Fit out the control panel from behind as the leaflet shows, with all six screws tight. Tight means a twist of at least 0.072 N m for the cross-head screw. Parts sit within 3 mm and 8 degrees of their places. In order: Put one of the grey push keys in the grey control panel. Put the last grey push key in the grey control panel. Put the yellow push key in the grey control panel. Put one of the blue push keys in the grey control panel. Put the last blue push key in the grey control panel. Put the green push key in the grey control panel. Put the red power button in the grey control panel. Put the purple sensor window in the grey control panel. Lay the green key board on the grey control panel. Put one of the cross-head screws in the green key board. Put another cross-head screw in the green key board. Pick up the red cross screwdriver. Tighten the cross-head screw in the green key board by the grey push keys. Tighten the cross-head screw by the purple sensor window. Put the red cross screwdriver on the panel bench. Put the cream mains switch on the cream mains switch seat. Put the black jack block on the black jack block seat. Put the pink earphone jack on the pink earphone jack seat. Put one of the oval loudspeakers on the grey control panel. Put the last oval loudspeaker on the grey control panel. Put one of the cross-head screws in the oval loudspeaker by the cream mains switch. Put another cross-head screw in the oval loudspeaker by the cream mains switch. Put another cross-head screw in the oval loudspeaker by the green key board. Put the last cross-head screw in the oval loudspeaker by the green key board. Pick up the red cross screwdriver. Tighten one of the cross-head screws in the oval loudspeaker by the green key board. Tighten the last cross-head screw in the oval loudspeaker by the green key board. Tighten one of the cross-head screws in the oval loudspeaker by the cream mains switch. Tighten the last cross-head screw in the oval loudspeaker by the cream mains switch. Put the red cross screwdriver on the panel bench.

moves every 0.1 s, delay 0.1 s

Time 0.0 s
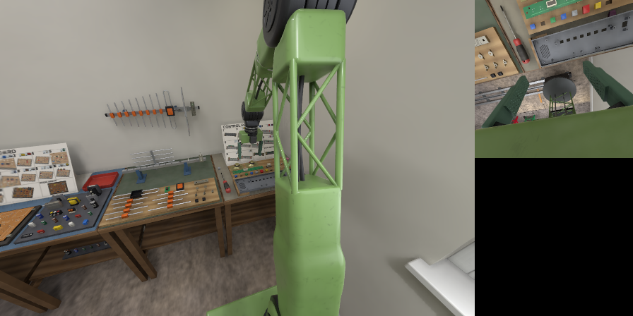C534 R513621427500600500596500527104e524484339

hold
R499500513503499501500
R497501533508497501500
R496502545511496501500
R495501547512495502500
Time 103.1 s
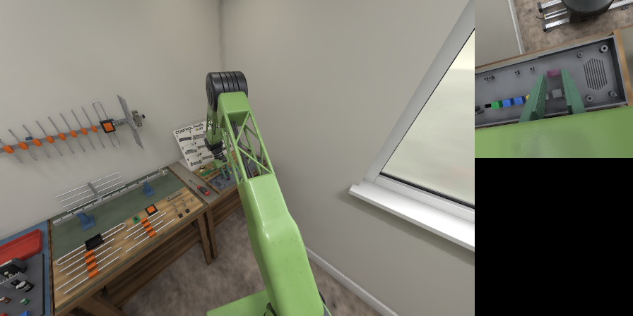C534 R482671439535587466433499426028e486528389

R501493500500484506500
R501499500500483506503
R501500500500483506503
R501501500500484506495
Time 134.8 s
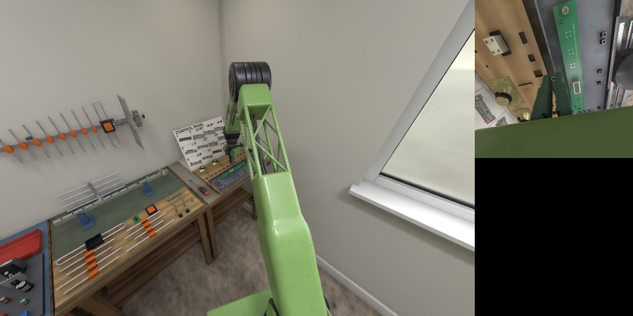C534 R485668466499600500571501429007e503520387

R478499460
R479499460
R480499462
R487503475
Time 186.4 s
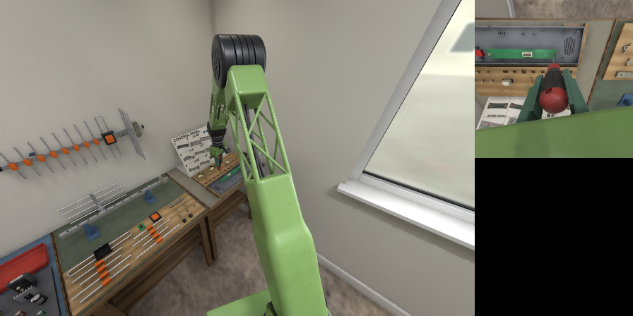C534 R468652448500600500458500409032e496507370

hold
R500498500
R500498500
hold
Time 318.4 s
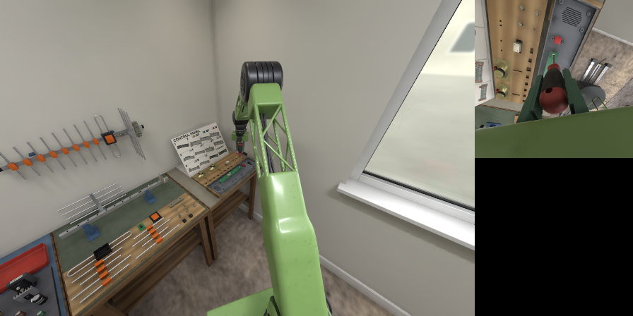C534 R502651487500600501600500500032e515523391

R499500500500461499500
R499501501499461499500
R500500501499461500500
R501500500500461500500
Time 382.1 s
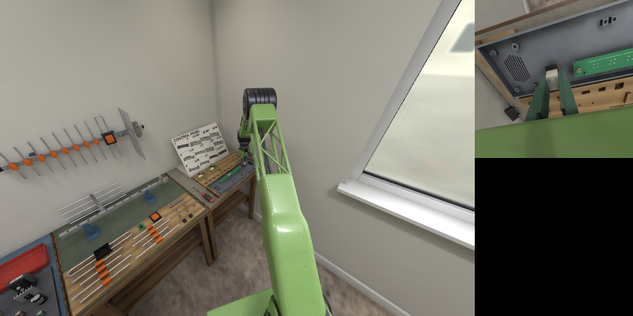C534 R509687495500600500435500424017e518546410

R500509500
R500509500
R500510500
R500511500
R500512500
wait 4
R500511500
R500510500
R500509500
R500508500
hold
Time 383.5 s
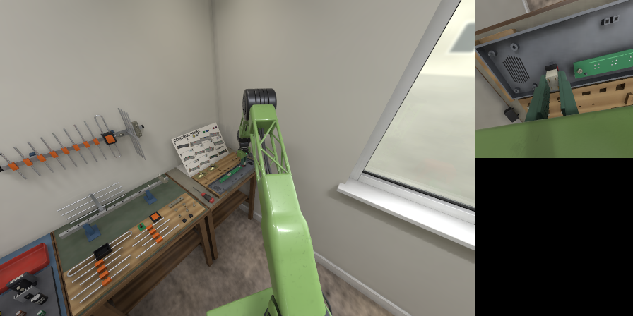C534 R509687495500600500435500424017e518546411

hold
hold
R500507500
R500505500
R500503500
R500502500
hold
R500501500
hold
hold
hold
R500500500
R500499500
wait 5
R500499500500500500514
R500499500500500500516
R500492500
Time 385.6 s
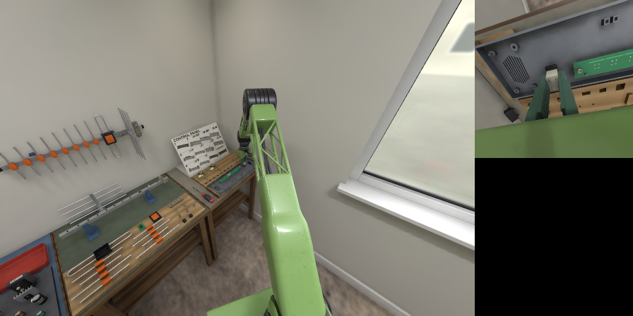C534 R509687495500600500434500424024e518546410

R500484500500500500512
R500480500
R500482500
R500489500
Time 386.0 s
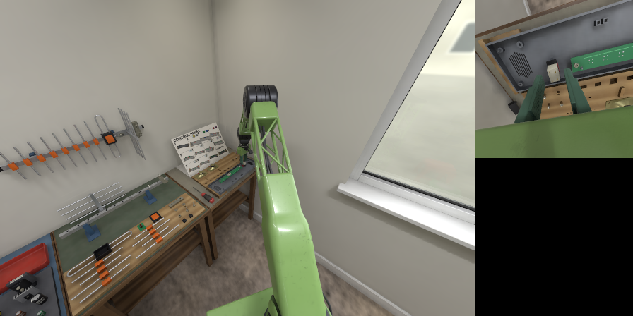C534 R509680495500600500434500424036e518542407

hold
hold
hold
hold
R498501515500493500504
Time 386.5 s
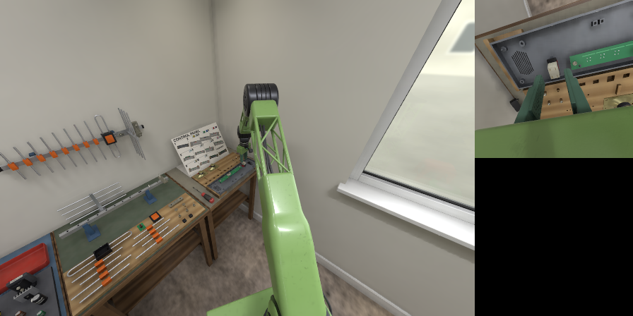C534 R509679495500600500434500424036e518541407

R496501530500485500508
R495502536500483500500
R496499535500483500505
R496499535500483500500
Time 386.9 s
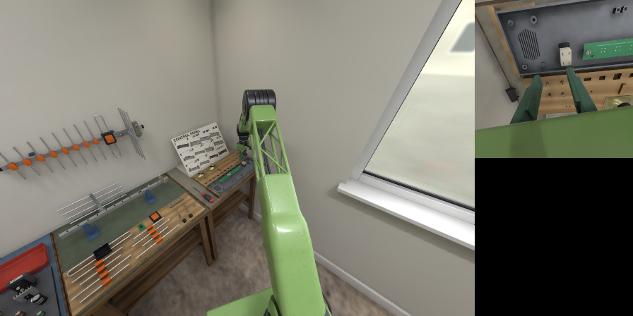C534 R508679508500600500452500412046e517552414

R496501535500484500504
R496500535501484500500
R496500532501484500500
R497500519500490500500
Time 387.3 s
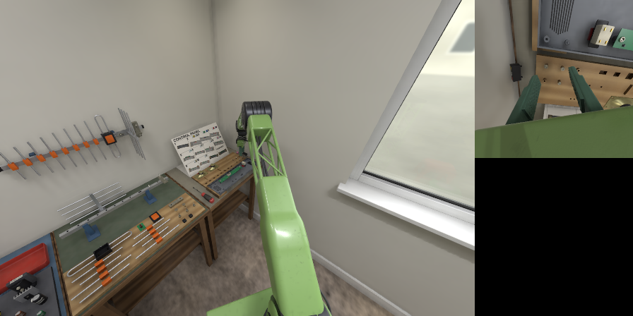C534 R506679523500600500476500403052e517566421

R499501506
hold
hold
R501501503502493498500
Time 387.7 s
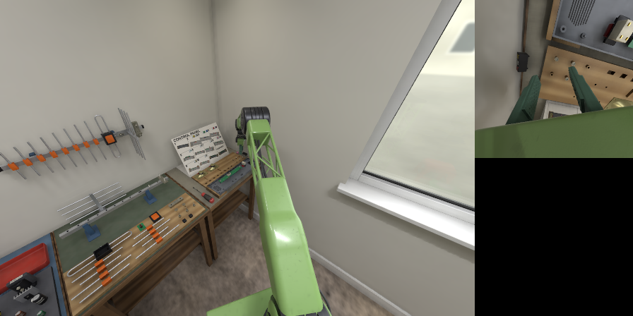C534 R506679526500600499481499402052e516568422

R503501506503487496500
R503502506503485496500
R503502505503484496500
R502502506503484495500
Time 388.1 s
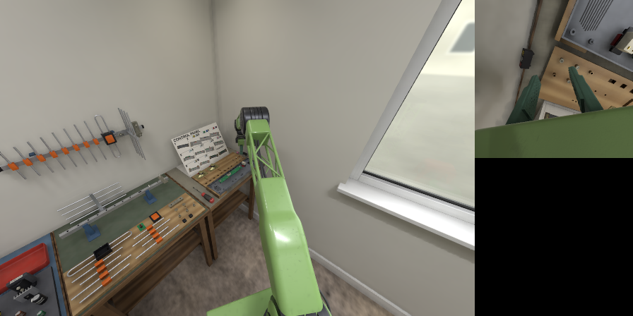C534 R507680528505600504500504400052e515567422

R502502506502485495500
R503502506502485495500
R503501506503484495500
R502502506503484495500
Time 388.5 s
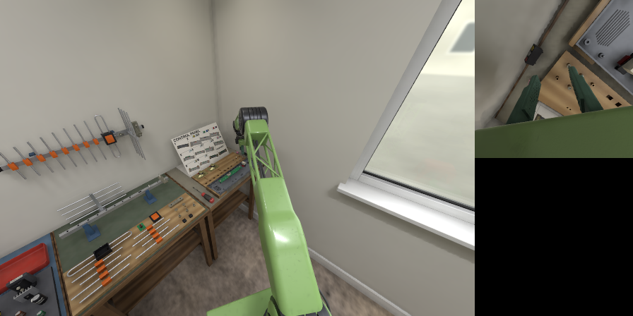C534 R508680531510599508522506403052e514568422

R503503506503485495500
R503502507503485496500
R503501507503485495500
R504504507503486493500
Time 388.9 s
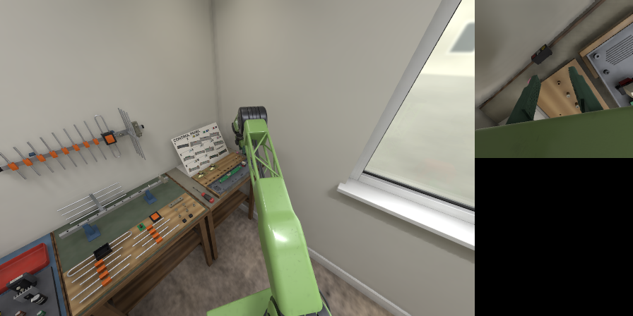C534 R509681534515597517548508412052e513567421

R504507508503487492500
R505509509504487492500
R506509509504488491500
R506508508504488491500
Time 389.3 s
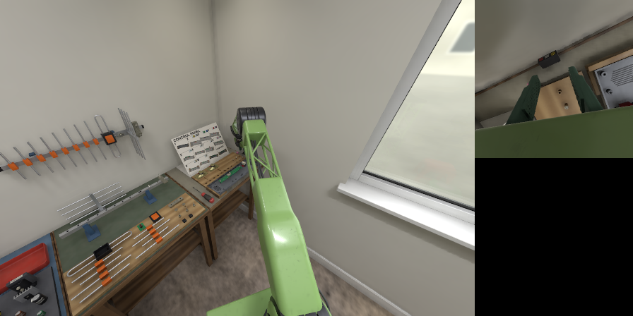C534 R511684538522594525565505425052e511569422

R504509508503488492500
R503505505502493495500
hold
hold
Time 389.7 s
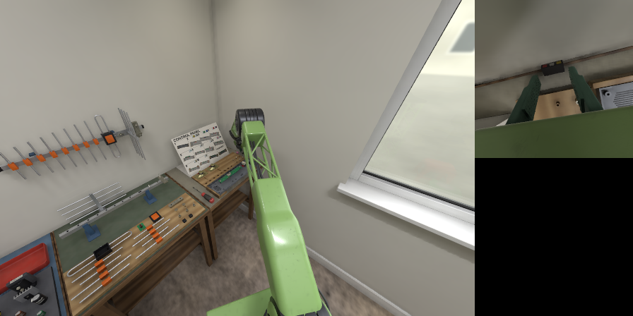C534 R513687540527591532575501434052e510570422

hold
R500503501
R501504502
R502505502
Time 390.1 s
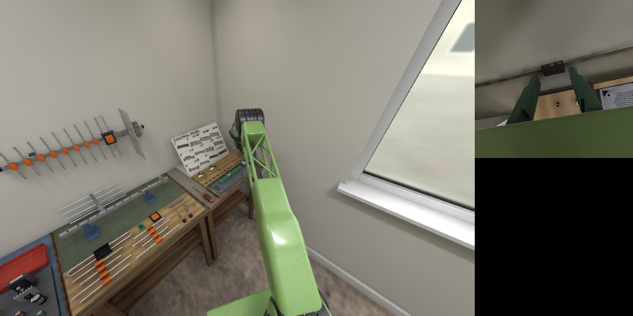C534 R513688541527591532575501434052e510571423

R502504502
R501505502
R501505502
R502505502
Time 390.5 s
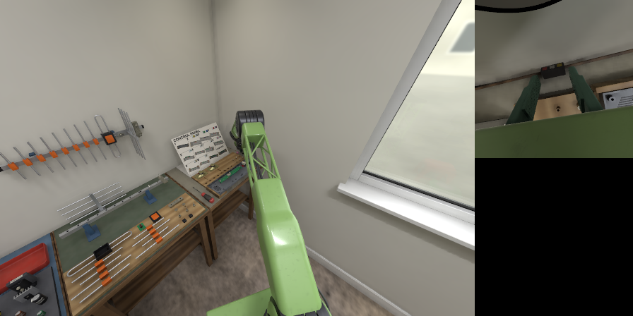C534 R514690541527591532575501434052e510573423

R502505502
R501505502
R501505502
R501504501
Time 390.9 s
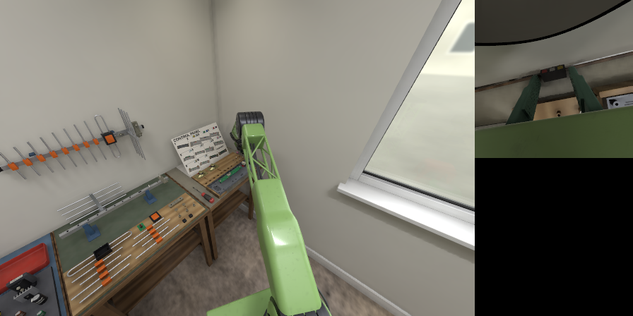C534 R514692542527591532575501434052e511575424

R501504501
R501502501
R501503501
R501502501
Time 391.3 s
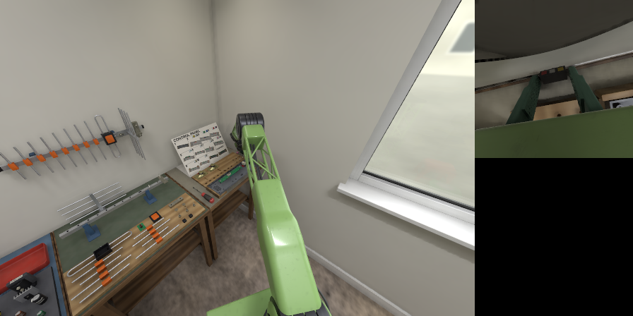C534 R515694543527591532575501434052e511576425

R501502501
hold
hold
hold
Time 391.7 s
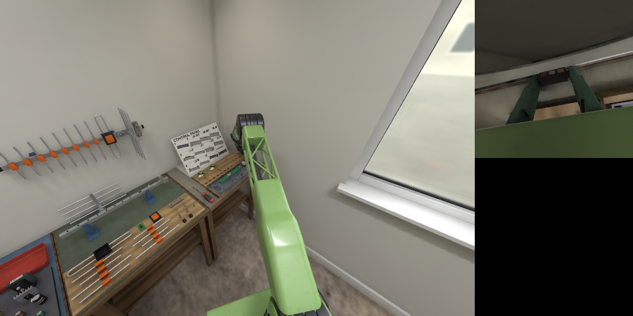C534 R515694543527591532575501434052e511576425

R500500500500500500460
R500500500500500500460
R500500500500500500460
R500500500500500500490
R500500500500500500490
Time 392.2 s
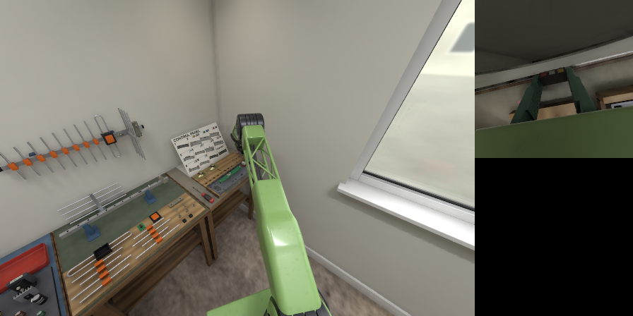C534 R515694543527591532575501434043e511576425

R500500500500500500490
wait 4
R499498500
R499496499
R499496498
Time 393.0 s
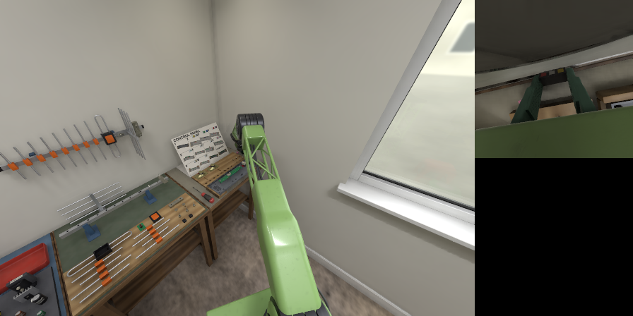C534 R515693543527591532575501434043e511576425

R499496498
R499497499
R499496499
R498494498
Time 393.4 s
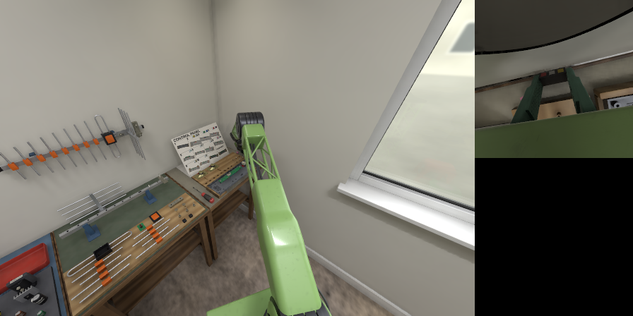C534 R514692542527591532575501434043e511574424

R497490496
R496488496
R496488496
R496489496
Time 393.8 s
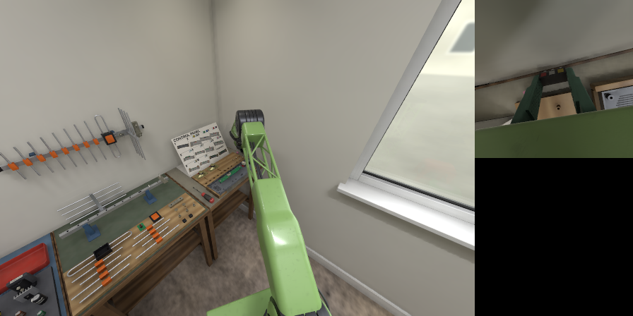C534 R513687541527591532575501434043e510570422

R497490496
R498494498
hold
hold
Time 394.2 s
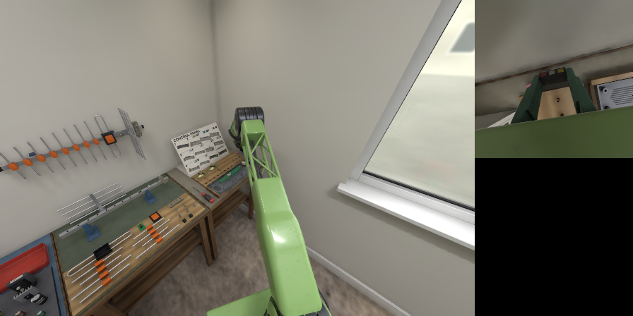C534 R512684540527591532575501434043e510568421

hold
R496494488502504501500
R491487476503508502500
R489482471504510503500
R490487472503511503500
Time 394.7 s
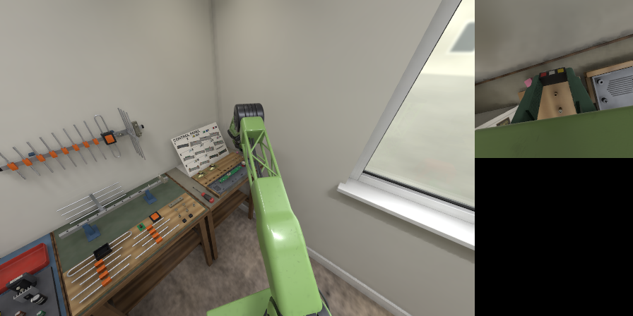C534 R509680533528590533570505428043e507558416

R491492472501513501500
R492496471499515499500
R493501471499516499500
R493500471499517499500
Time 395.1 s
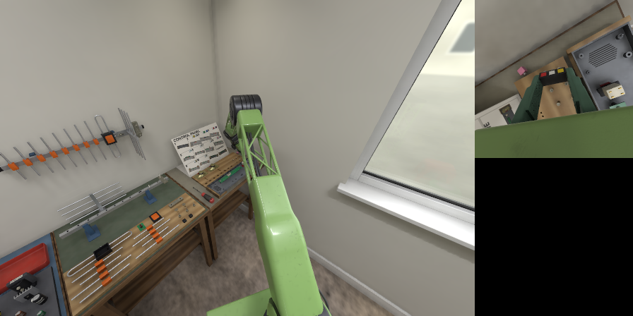C534 R505678520533590528553507416043e503551411

R491499470498517499500
R490501470498516499500
R491500470498516499500
R491500471498517499500
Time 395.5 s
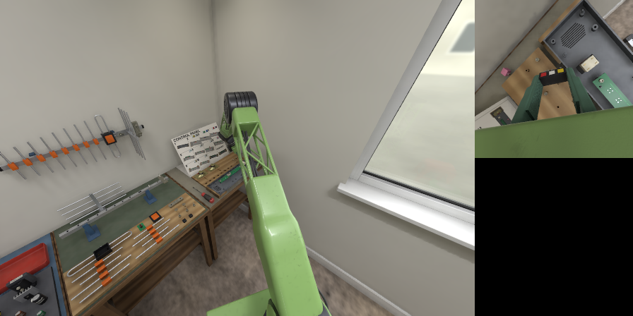C534 R501677507540590518530505405043e497548408

R491500471499517499500
R492500471499516499500
R491499471498516499500
R490500471498517499500
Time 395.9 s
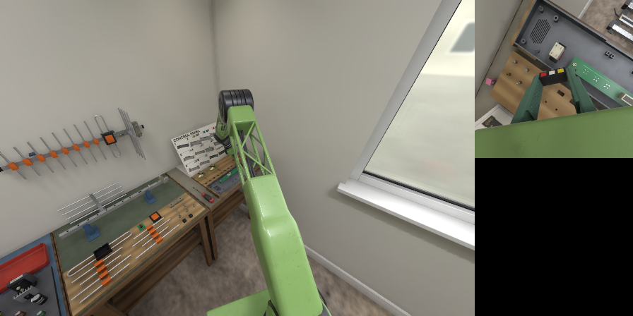C534 R498677494545589506505504400043e493546405

R490500470498517499500
R490500470498516499500
R489500471499516499500
R489500472499517499500
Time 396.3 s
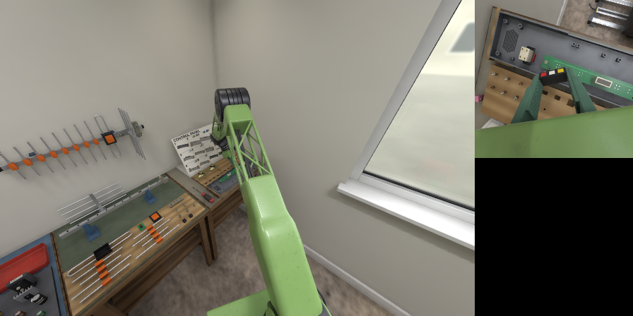C534 R493677481546589493480502402043e489544403

R490499471498517500500
R490499471498517500500
R489499470499516499500
R489501470499515499500
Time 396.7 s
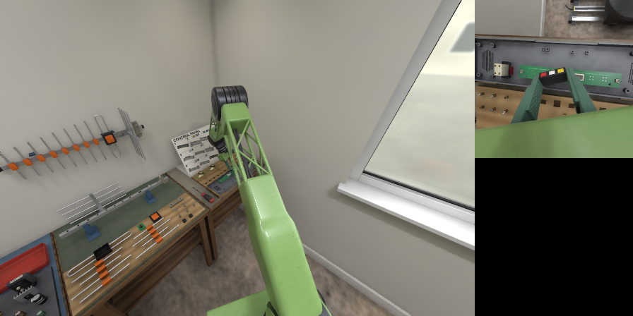C534 R488677468543588480456501410043e487542400

R489504472499512500500
R490508472498508500500
R491510472499507500500
R492510472499506499500
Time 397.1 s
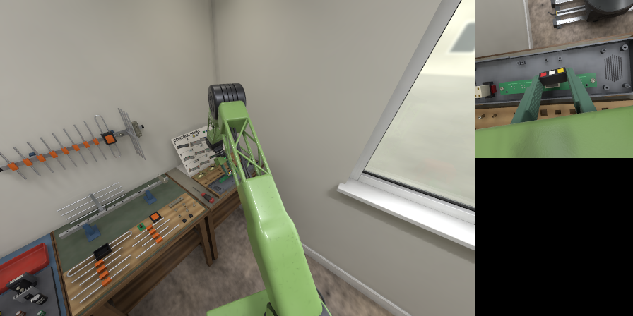C534 R484679456540587472443500418043e485540399

R492509472499506499500
R491509474499506500500
R495509484
R498510495500501500500
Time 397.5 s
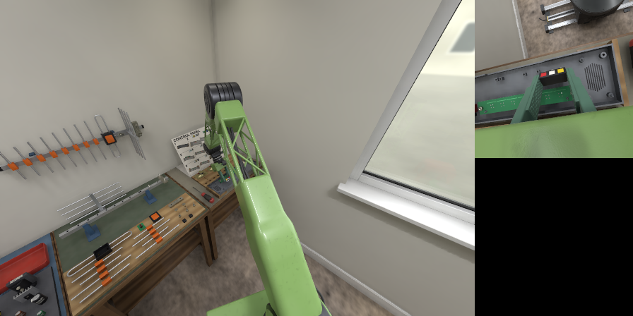C534 R480683443538587468435500424043e482539397

R500511500
R500510501
hold
R500502500
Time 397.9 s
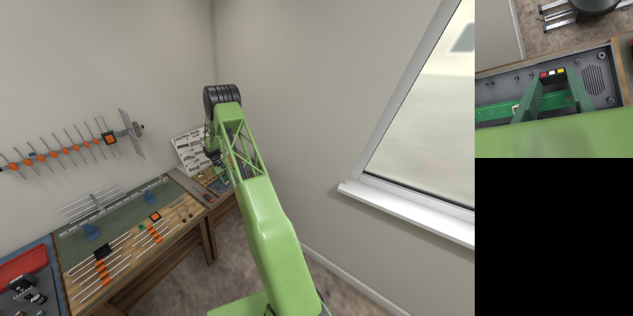C534 R480688443538586467434500424043e481542398

hold
hold
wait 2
R500501500
R500502500
